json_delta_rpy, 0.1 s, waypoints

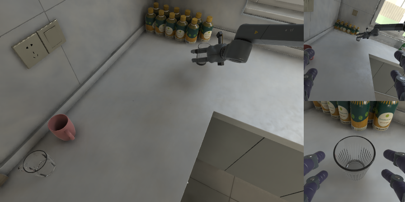R 526 -863 77, 53 -58 -62, -74 -68 0, 114, tips 22 -66 176, 22 67 176, -22 67 176, -22 -67 176. L 615 88 320, 2 -98 -22, -95 -8 30, 151, tips 22 88 176, 22 -88 176, -22 -88 176, -22 88 176. Camera 429 -50 686, 27 -53 -80, -89 -46 0

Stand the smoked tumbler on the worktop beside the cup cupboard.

{"right": {"position": {"x": 5.1, "y": -6.5, "z": -5.4}, "rotation": {"roll": -0.2, "pitch": -0.2, "yaw": 0.0}, "grip": 0.67, "thumb": {"thumb_x": 0.0, "thumb_y": 5.8, "thumb_z": 0.0}, "index": {"index_x": 0.0, "index_y": -9.7, "index_z": 0.0}, "middle": {"middle_x": 0.0, "middle_y": -9.5, "middle_z": 0.0}, "ring": {"ring_x": 0.0, "ring_y": 9.7, "ring_z": 0.0}}, "left": {"position": {"x": -0.5, "y": 0.6, "z": 0.2}, "rotation": {"roll": -0.1, "pitch": 0.0, "yaw": 0.0}}}
